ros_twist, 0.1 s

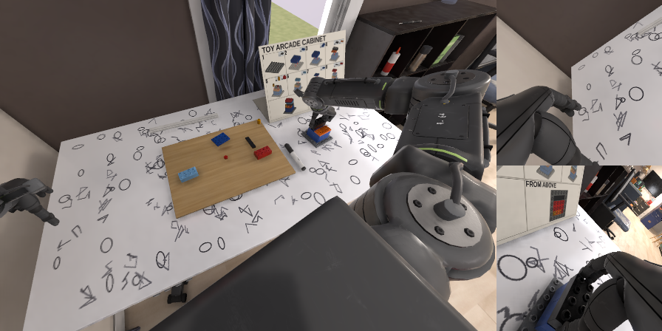R 439 -595 776, 1 0 -100, -2 -100 0, 57, tips 12 4 105, 19 74 106, 5 74 105, -8 36 47, -18 35 43. L 490 240 903, 0 0 -100, -99 -17 0, 81, tips 12 8 104, 20 -86 105, 5 -87 105, -9 -34 55, -18 -33 50. Base. Head -33 55. Camera 114 -41 1285, 48 -32 -82, -55 -84 0

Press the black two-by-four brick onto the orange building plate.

right_twist: {linear: {x: 0.000, y: 0.000, z: 0.000}, angular: {x: 0.00, y: 0.00, z: 0.00}}
right_gripper: {position: 0.043}
right_thumb: {thumb_x: 0.000, thumb_y: 0.000, thumb_z: 0.000}
right_index: {index_x: 0.000, index_y: 0.000, index_z: 0.000}
right_middle: {middle_x: 0.000, middle_y: 0.000, middle_z: 0.000}
right_ring: {ring_x: 0.000, ring_y: 0.000, ring_z: 0.000}
right_little: {little_x: 0.000, little_y: 0.000, little_z: 0.000}
left_twist: {linear: {x: 0.000, y: 0.000, z: 0.000}, angular: {x: 0.00, y: 0.00, z: 0.00}}
left_gripper: {position: 0.081}
left_thumb: {thumb_x: 0.000, thumb_y: 0.000, thumb_z: 0.000}
left_index: {index_x: 0.000, index_y: 0.000, index_z: 0.000}
left_middle: {middle_x: 0.000, middle_y: 0.000, middle_z: 0.000}
left_ring: {ring_x: 0.000, ring_y: 0.000, ring_z: 0.000}
left_little: {little_x: 0.000, little_y: 0.000, little_z: 0.000}
cmd_vel: {linear: {x: 0.000, y: 0.000}, angular: {z: 0.00}}
head: {pan: 0.00, tilt: 0.00}
